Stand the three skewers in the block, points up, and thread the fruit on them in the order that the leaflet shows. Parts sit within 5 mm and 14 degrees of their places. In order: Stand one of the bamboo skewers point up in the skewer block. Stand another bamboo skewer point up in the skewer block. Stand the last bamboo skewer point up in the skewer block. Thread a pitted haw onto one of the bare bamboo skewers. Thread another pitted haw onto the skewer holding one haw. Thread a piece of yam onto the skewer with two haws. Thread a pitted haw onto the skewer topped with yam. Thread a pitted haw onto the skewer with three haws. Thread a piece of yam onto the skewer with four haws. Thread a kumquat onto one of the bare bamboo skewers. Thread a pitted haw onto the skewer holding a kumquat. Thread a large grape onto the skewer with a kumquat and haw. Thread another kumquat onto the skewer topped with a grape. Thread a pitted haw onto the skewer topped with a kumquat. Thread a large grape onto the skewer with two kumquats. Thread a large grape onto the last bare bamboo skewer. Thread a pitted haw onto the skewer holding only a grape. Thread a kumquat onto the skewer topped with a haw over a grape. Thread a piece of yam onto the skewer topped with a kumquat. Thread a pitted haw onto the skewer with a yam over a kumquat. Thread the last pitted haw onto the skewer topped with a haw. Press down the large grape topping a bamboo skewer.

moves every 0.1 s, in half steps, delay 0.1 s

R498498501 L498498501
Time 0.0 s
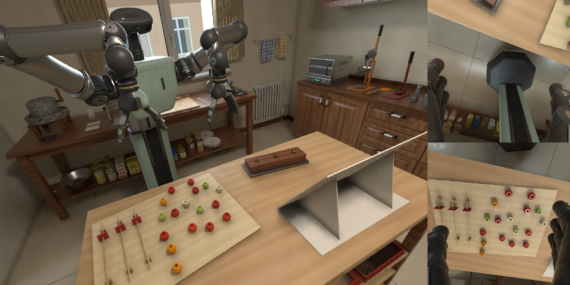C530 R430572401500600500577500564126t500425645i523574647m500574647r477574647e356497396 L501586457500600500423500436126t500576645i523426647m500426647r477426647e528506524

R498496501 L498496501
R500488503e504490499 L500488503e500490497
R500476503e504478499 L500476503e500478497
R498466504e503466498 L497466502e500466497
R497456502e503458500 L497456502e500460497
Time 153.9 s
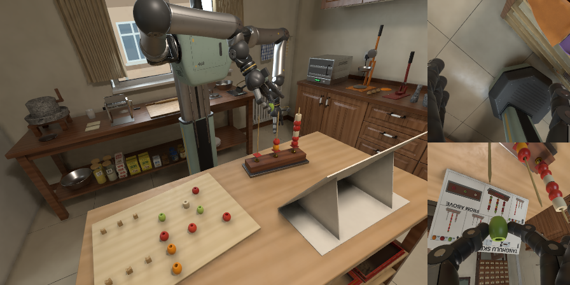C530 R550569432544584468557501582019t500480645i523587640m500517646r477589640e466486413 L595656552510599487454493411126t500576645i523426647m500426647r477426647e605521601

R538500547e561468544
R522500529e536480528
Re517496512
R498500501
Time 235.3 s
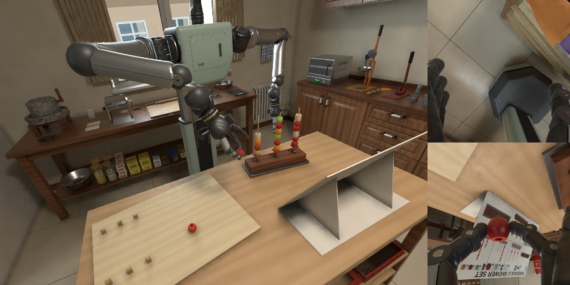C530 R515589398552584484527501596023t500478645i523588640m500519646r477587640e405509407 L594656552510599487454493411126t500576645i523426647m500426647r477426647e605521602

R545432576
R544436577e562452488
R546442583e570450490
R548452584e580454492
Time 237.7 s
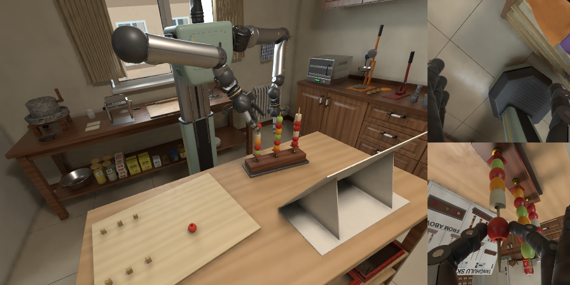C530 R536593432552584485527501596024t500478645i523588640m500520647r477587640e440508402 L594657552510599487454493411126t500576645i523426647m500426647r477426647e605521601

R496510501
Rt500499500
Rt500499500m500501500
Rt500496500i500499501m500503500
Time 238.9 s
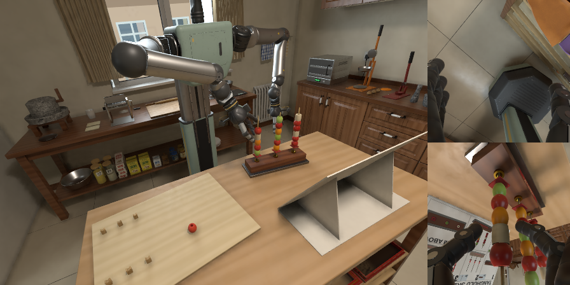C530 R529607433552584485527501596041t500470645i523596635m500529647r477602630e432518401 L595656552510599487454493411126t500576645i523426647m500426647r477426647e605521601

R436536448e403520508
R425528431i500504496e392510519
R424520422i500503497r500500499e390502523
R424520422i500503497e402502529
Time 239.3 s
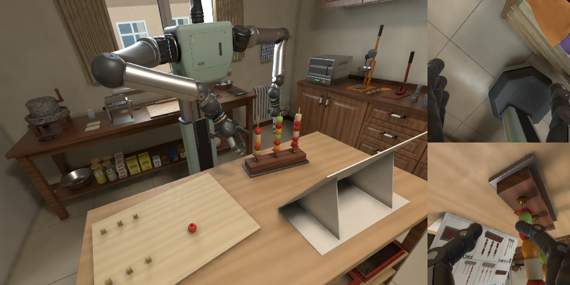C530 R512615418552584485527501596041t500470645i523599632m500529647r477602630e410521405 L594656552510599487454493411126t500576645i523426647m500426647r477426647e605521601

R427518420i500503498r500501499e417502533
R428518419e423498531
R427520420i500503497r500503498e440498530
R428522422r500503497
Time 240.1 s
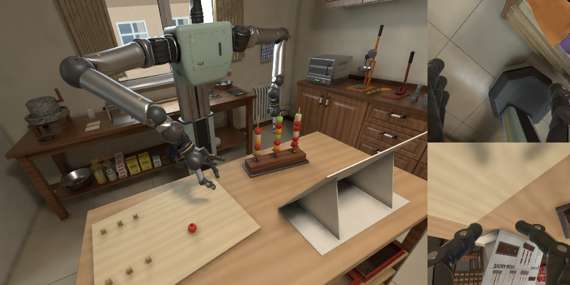C530 R482624383552584485527500596041t500470645i523603629m500529647r477603629e385521416 L594656552510599487454493411126t500576645i523426647m500426647r477426647e605521601

R427520417e492500506
R431516419e500498500
R436512426e505500496
R442508431e508504494
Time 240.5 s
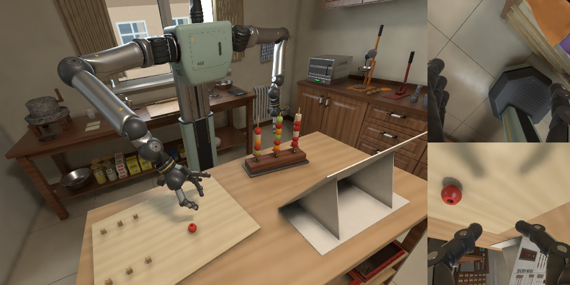C530 R469628367552584485527500596041t500470645i523603629m500529647r477603629e384522417 L594656552510599487454493411126t500576645i523426647m500426647r477426647e605521601

R457504450e508504494
R473502471e508500494
R489498488e505500496
hold
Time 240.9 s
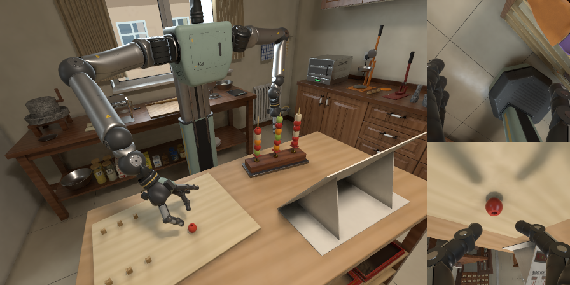C530 R461629357553584485527500596041t500470645i523603629m500529647r477603629e385522416 L594656552510599487454493411126t500576645i523426647m500426647r477426647e605521601

hold
hold
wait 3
R501498502
hold
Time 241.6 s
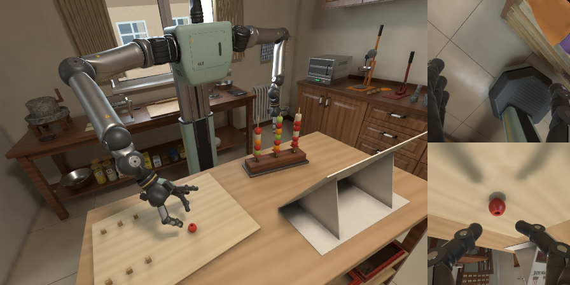C530 R461629357552584485527501596041t500470645i523603629m500529647r477603629e385522416 L594656552510599487454493411126t500576645i523426647m500426647r477426647e605521601

hold
hold
R509506498
R519516495
R524536495
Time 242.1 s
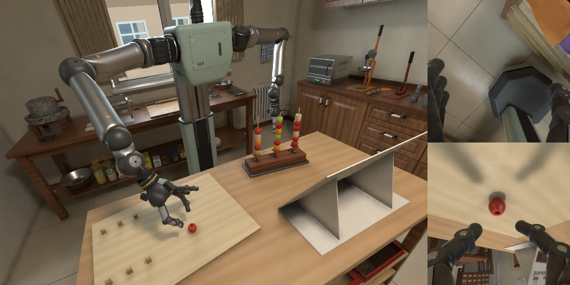C530 R462630357552584485527501596041t500470645i523603629m500529647r477603629e388523415 L594656552510599487454493411126t500576645i523426647m500426647r477426647e605521601

R521554494t500502500m500498500
R513550498t500505500m500494500
R503532500
R497514502t500505500m500494500
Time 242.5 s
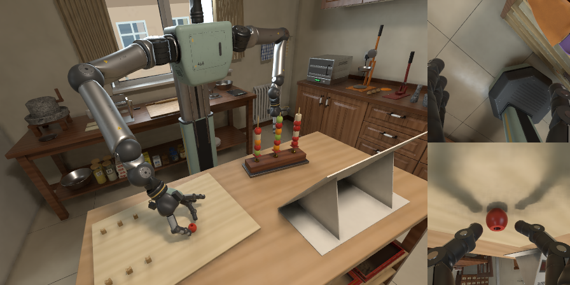C530 R466641355552584485527500596034t500473645i523603629m500525647r477603629e394528412 L595656552510599487454493411126t500576645i523426647m500426647r477426647e605521601

R497504502t500505500m500494500
Rt500505500
Rt500501500m500497499
Rt500504499i500496503m500493498r500496503
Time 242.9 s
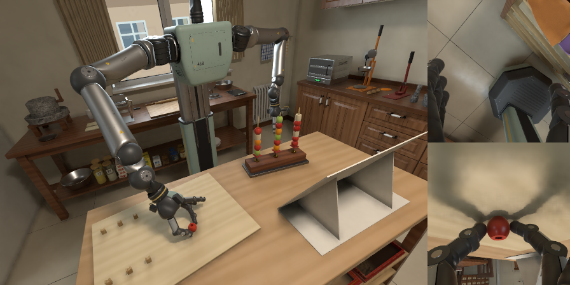C530 R466641356552584485527501596027t500476645i523603629m500521647r477603629e394528412 L594656552510599487454493411126t500576645i523426647m500426647r477426647e605521601

Ri500494505m500493497r500494505
Rt500505499i500494505m500492498r500494505
R500496503i500494505m500493498r500494505
R501486504i500494505r500494505
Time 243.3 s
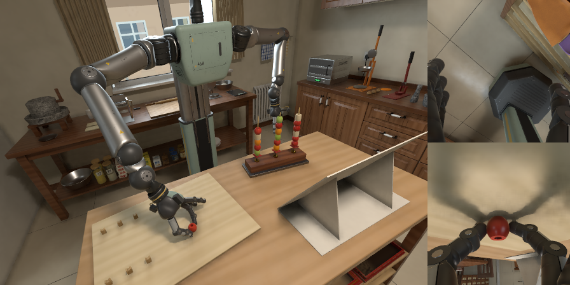C530 R466641356552584485527501596025t500476645i523597634m500519646r477597634e394528412 L594656552510599487454493411126t500576645i523426647m500426647r477426647e605521601

R503472508t500505498i500493505r500493505
R515452516
R527436529i500497502r500498501
R540426543i500497501r500498501e479466509
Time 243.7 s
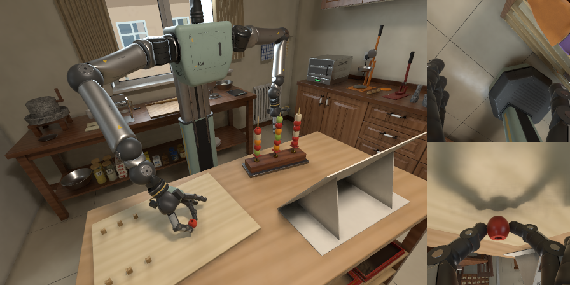C530 R468634358552584485527501596025t500477645i523590639m500520646r477590639e390524414 L594656552510599487454493411126t500576645i523426647m500426647r477426647e605521601

R550424553e483466508
R558428556i500497501r500497502
R559432558
R560434560
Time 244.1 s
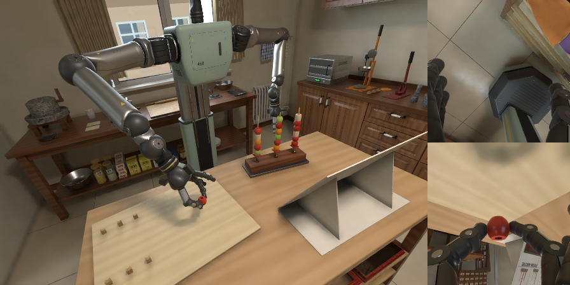C530 R480618369552584484527501596025t500477645i523587640m500520646r477588640e387518415 L594656552510599487454493411126t500576645i523426647m500426647r477426647e605521601

R558436564
R560438565
R561442564e525478486
R561444564e530476483
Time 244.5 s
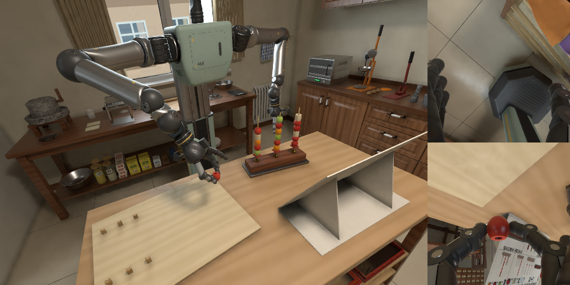C530 R493605383552584484527501596025t500477645i523586640m500520646r477587641e390514414 L594656552510599487454493411126t500576645i523426647m500426647r477426647e605521601

R560444565e534472482
R558444566
R559444568
R559446571
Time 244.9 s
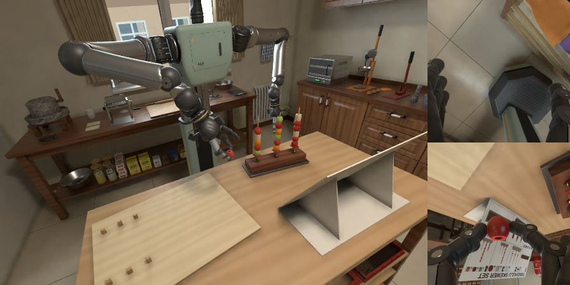C530 R506593397552584485527501596025t500477645i523586640m500520646r477587641e398509409 L594656552510599487454493411126t500576645i523426647m500426647r477426647e605521601

R557448572
R557448572e573460480
R559448571e582454483
R557450572e586456488
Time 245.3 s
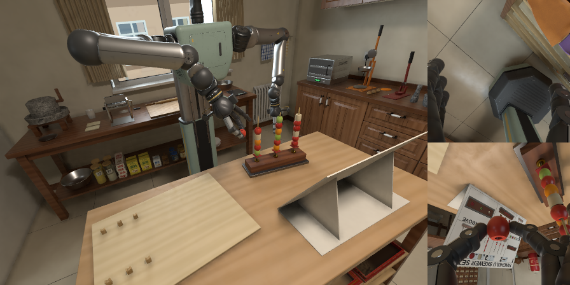C530 R519582412552584485527501596025t500477645i523586640m500520646r477587641e414500405 L594656552510599487454493411126t500576645i523426647m500426647r477426647e605521601

R556454573e588454493
R552456569e588456501
R547462562e579458505
R532474546
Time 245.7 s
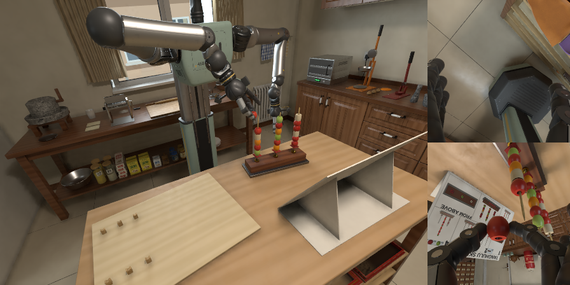C530 R533571429552584485527501596025t500477645i523586640m500520646r477587641e433491405 L595657552510599487454493411126t500576645i523426647m500426647r477426647e605521601

R518484527
R505492514
hold
hold
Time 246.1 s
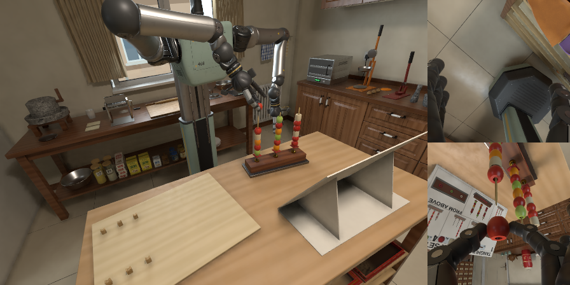C530 R536569432552584485527501596025t500477645i523586640m500520646r477587641e437488406 L595656552510599487454493411126t500576645i523426647m500426647r477426647e605521601

hold
hold
hold
hold
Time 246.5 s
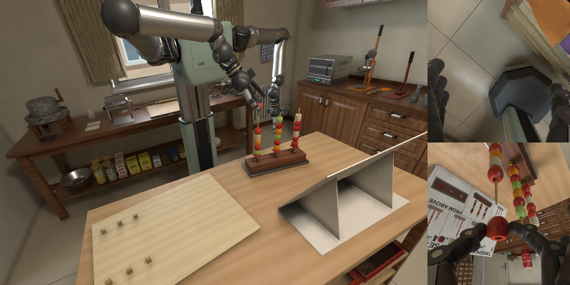C530 R536569432552584485527501596025t500477645i523586640m500520646r477587641e437488406 L595656552510599487454493411126t500576645i523426647m500426647r477426647e605521601

hold
hold
R494508499
R494518499
R496526501
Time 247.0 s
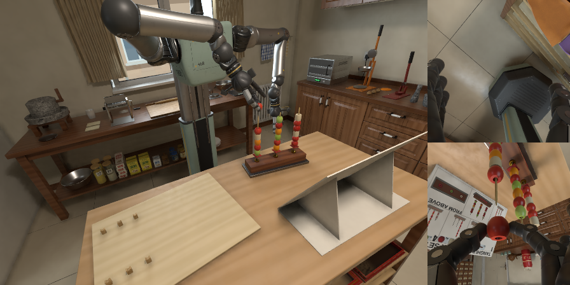C530 R535571432552584485527501596025t500477645i523586640m500520646r477587641e437490405 L595656552510599487454493411126t500576645i523426647m500426647r477426647e605521601

R496528501
R496526501
R496526501
R496530505
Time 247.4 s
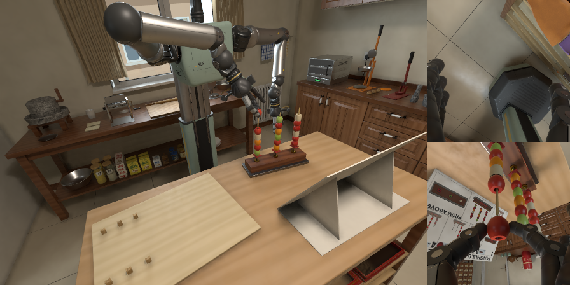C530 R535577432552584485527501596025t500477645i523586640m500520646r477587641e438494404 L595656552510599487454493411126t500576645i523426647m500426647r477426647e605521601

R496536511
R496540511
R496538508
R496528505e508516497
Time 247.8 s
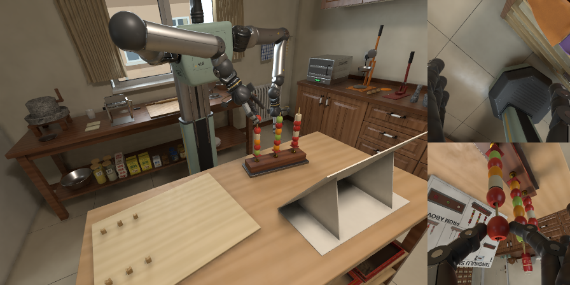C530 R535586434552584485527501596025t500477645i523586640m500520646r477587641e441500403 L595656552510599487454493411126t500576645i523426647m500426647r477426647e605521601

R497518502e503510498
R497508500e499506498
R498504497t500504499m500496499e500504500
R498500497t500501500m500498500
